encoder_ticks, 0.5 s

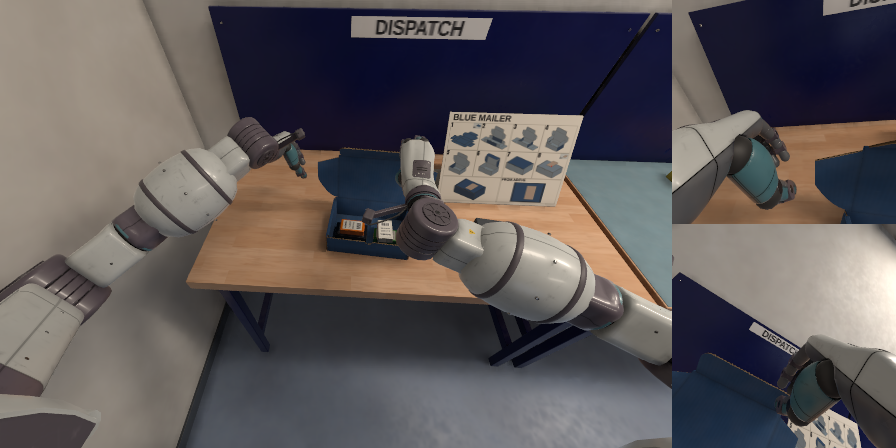R joints 46 46 -61 130 -29 -77 81, 657 -135 288, 78 -5 -62, 61 -11 78, 13, tips 21 44 152, 29 78 155, 6 77 154. L joints 50 39 -46 103 28 -67 72, 773 149 178, 20 -37 -91, -95 -31 -9, 32, tips 22 -31 153, 30 -84 154, 6 -84 154. Torso joints 568. Base. Camera 105 6 695, 65 3 -76, 5 -100 0
2568,2575,1357,3523,1721,1166,2970,13,21,44,152,29,78,155,6,77,154,2614,2493,1529,3215,2372,1286,2872,32,22,-31,153,30,-84,154,6,-84,154,568,0,0,2048

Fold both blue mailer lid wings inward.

2559,2727,1476,3528,2059,1226,3052,29,21,31,153,30,83,155,6,83,154,2614,2492,1527,3212,2372,1287,2871,32,22,-31,153,30,-84,154,6,-84,154,569,0,0,2048
